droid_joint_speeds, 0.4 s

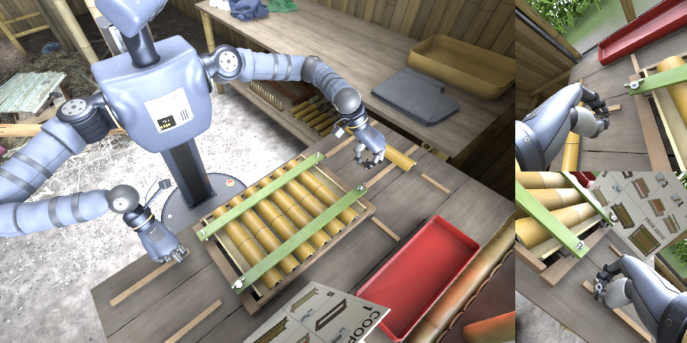R joints 84 63 -98 135 44 -66 70, 442 -179 821, 0 1 -100, 97 23 0, 9, tips 15 34 124, 24 58 126, 6 57 125, -10 43 56, -22 42 51. L joints 37 69 -28 106 50 -81 48, 539 445 871, -1 0 -100, -91 -41 1, 9, tips 15 -33 124, 24 -58 125, 6 -57 125, -10 -43 56, -22 -42 51. Torso joints 579. Base. Camera 840 -104 1552, -55 29 -79, 54 84 -7

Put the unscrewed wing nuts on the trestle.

[-0.08, -0.01, -0.03, -0.03, -0.12, 0.04, 0.05, 1.00, 0.000, 0.000, 0.000, 0.000, 0.000, 0.000, 0.000, 0.000, 0.000, 0.000, 0.000, 0.000, 0.000, 0.000, 0.000, -0.10, -0.13, -0.07, -0.49, 0.13, 0.55, -0.69, 1.00, 0.000, 0.000, 0.000, 0.000, 0.000, 0.000, 0.000, 0.000, 0.000, 0.000, 0.000, 0.000, 0.000, 0.000, 0.000, 0.001, 0.000, 0.000, 0.000]
